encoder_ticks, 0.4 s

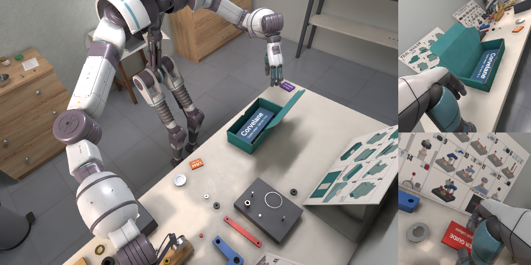R joints 73 61 -60 51 73 -41 9, 794 -765 24, 0 0 -100, 95 -32 0, 30, tips 23 23 136, 24 93 137, 9 55 82. L joints 31 50 -15 131 56 -78 4, 540 220 125, 0 0 -100, -77 64 0, 70, tips 21 -13 153, 30 -103 155, 6 -103 155. Torso joints 510. Base. Camera 946 -709 907, -47 44 -77, 76 64 -10
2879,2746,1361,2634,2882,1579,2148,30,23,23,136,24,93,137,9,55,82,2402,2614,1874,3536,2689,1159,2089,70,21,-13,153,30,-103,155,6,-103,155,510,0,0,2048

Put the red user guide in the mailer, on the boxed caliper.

2899,2754,1370,2646,2875,1549,2148,16,25,35,133,26,81,134,9,56,80,2402,2613,1874,3536,2688,1159,2089,70,21,-13,154,30,-103,155,6,-103,155,510,0,0,2048
